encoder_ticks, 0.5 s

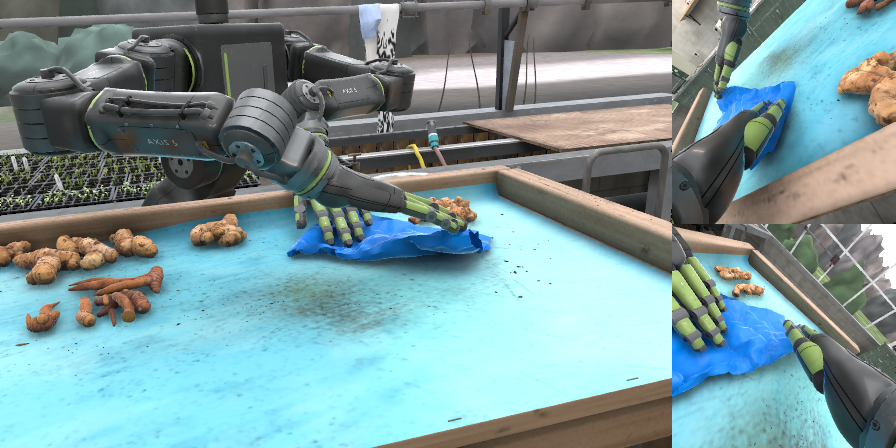R joints 77 66 -78 74 121 -56 -55, 556 -375 918, 11 13 -99, 64 75 17, 28, tips 56 104 74, 27 141 99, 5 154 102, -17 146 97, -40 123 85. L joints 79 -11 -91 89 44 -71 64, 389 -242 884, 4 -3 -100, -75 67 -5, 32, tips 54 -102 78, 26 -142 98, 4 -155 101, -17 -143 99, -39 -123 85. Torso joints 376. Camera 843 -971 1181, -48 82 -31, 87 49 -5
2923,2800,1159,2885,3428,1411,1426,28,56,104,74,27,141,99,5,154,102,-17,146,97,-40,123,85,2948,1921,1011,3055,2550,1242,2773,32,54,-102,78,26,-142,98,4,-155,101,-17,-143,99,-39,-123,85,376

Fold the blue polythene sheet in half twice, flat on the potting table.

2923,2801,1159,2887,3427,1410,1428,29,56,104,74,26,142,99,5,154,102,-18,148,94,-40,123,85,2969,1920,1029,3056,2579,1228,2762,30,55,-102,78,27,-141,100,4,-154,102,-18,-143,99,-39,-122,86,376
